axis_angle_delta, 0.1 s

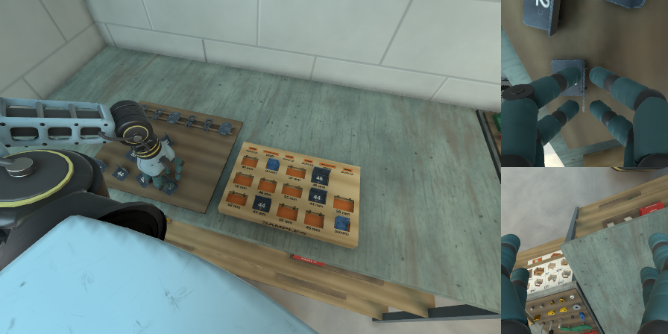R 333 -370 323, 0 0 -100, 0 100 0, 112, tips 19 -66 131, 19 66 131, -19 66 131, -19 -66 131. L 253 423 45, 7 0 -100, 100 7 7, 6, tips 18 12 131, 19 -11 131, -19 -13 130, -19 13 131. Base. Head 36 56. Camera 109 42 601, 45 33 -83, 59 -81 0

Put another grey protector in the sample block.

right position: 0.0 0.0 0.0; thumb: 0.0 0.0 0.0; index: 0.0 0.0 0.0; ring: 0.0 0.0 0.0
left position: 0.0 0.0 -0.1; rotation: 0.84 -0.54 0.07 0.1; gripper: 0.0; thumb: 0.0 -0.4 0.0; index: 0.0 0.5 0.0; middle: 0.0 0.3 0.0; ring: 0.0 -0.3 0.0
base: 0.0 0.0 0.0
